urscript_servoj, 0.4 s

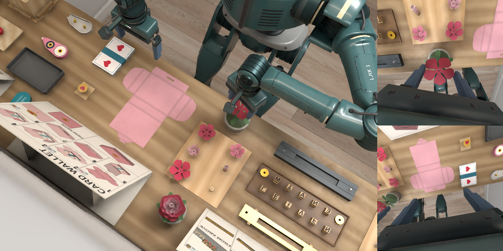R joints 85 48 -58 120 -79 116 -107, 367 -198 251, 0 0 -100, 0 -100 0, 110. L joints 98 40 -97 131 -87 85 -106, 312 112 131, 0 0 -100, -31 -95 0, 69. Torso joints 401. Base. Camera 769 217 1120, -30 -19 -94, -56 83 2
servoj([1.4776, 0.8417, -1.0190, 2.0887, -1.3754, 2.0182, -1.8676]) # right
rq_move(0) # right
servoj([1.7018, 0.6922, -1.6916, 2.2946, -1.5149, 1.4750, -1.8587]) # left
rq_move(95) # left
set_torso([0.401])
set_base([0.000, 0.000, 0.0000])

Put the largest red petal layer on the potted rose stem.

servoj([1.6962, 0.6908, -1.6955, 2.2965, -1.5225, 1.4725, -1.8552]) # left
rq_move(98) # left
set_base([0.000, 0.000, 0.0001])
